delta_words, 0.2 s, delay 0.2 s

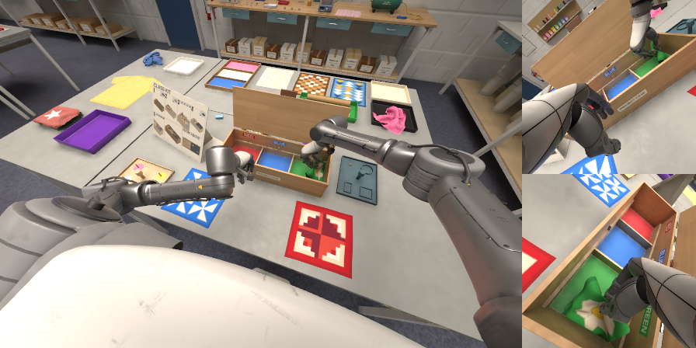R 245 658 509, 36 92 -13, -87 39 30, 0, tips 16 35 134, 20 50 134, 6 51 134, -12 51 132. L -59 575 402, 0 100 0, -35 0 -94, 49, tips 13 -18 134, 25 -83 136, 6 -84 135, -11 -84 132. Base. Head 20 54. Camera 743, 0 82 58, 100 0 0

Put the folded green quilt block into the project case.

R left 17 down 20 away 6 tipaway 1 tipleft 1 open 1t503524491i501488495m500495497r500501500 L right 0 open 1t500500500i500500500m500500500r500500500
